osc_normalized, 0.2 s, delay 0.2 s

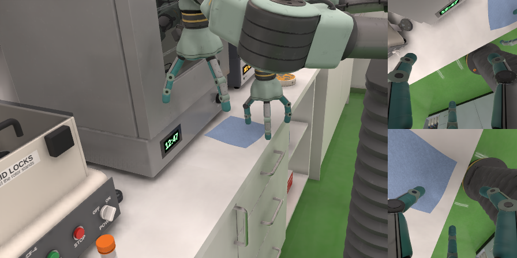R 461 10 50, -4 0 -100, -98 19 4, 116, tips 0 -66 147, 57 33 147, -57 33 147. L 512 300 263, 0 0 -100, 0 -100 0, 142, tips 0 82 147, 71 -41 147, -71 -41 147. Camera 151 970 582, 45 -76 -47, -88 -47 -9

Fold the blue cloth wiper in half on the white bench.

[-0.001, -0.002, -0.007, 0.000, 0.000, 0.000, -0.63, 0.000, 0.000, 0.000, 0.000, 0.000, 0.000, 0.000, 0.000, 0.000, 0.000, 0.000, 0.000, 0.000, 0.000, 0.000, -1.00, 0.000, 0.000, 0.000, 0.000, 0.000, 0.000, 0.000, 0.000, 0.000]
